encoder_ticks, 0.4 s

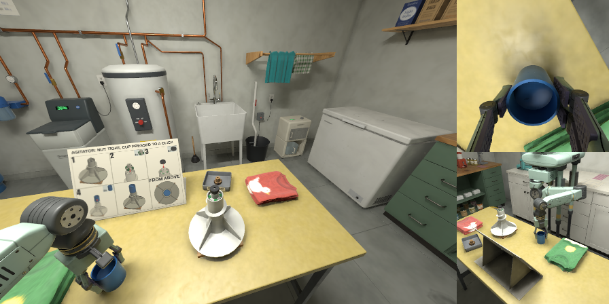R joints -105 99 83 124 79 91 108, 520 260 855, 0 0 -100, -78 62 0, 58. Torso joints 613. Base. Camera 243 -23 1366, 83 -22 -52, -25 -97 0
859,3169,2993,3463,2948,3083,3279,58,613,0,0,2048

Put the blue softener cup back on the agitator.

862,3193,2946,3453,2902,3109,3285,49,613,0,0,2048
